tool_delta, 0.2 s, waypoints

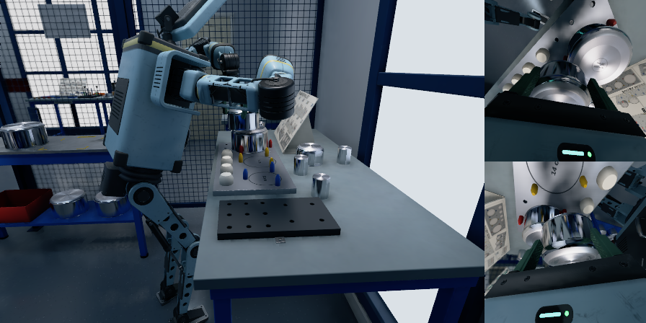R 42 188 1094, -28 88 38, -78 2 -62, 92. L -39 188 1195, 7 99 -9, 77 0 63, 92. Base. Camera 406, 0 34 94, 100 1 0

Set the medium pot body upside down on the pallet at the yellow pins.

R493501504499497499498 L491500497500495501498 B501499499
